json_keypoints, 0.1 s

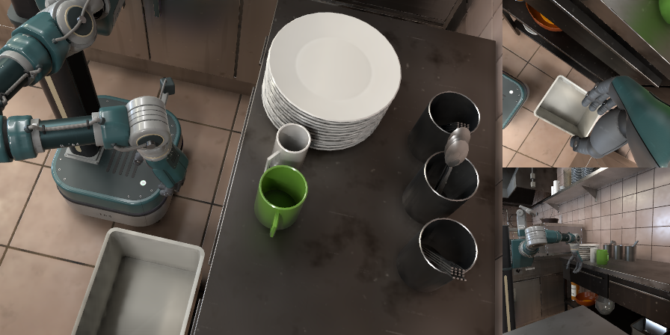R 284 -355 463, -53 4 -84, 84 -1 -54, 49, tips 15 15 125, 21 79 125, 4 79 125, -12 80 122, -28 82 109. Camera 505 -822 1485, -2 45 -89, 98 20 8
{"arm": {"points": [347.8, -360.1, 564.2, 254.4, -354.8, 481.4, 312.9, -355.4, 444.4], "thumb": [14.6, 14.7, 124.7], "index": [21.0, 78.7, 125.2], "middle": [4.1, 79.2, 125.2], "ring": [-12.4, 79.5, 121.7], "little": [-27.7, 82.0, 109.4]}}

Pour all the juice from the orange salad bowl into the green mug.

{"arm": {"points": [339.4, -365.3, 511.4, 249.3, -356.5, 425.4, 309.3, -351.4, 391.0], "thumb": [14.4, 15.1, 124.4], "index": [21.0, 78.5, 125.3], "middle": [4.0, 79.7, 125.4], "ring": [-12.5, 80.0, 121.7], "little": [-27.6, 81.8, 109.4]}}
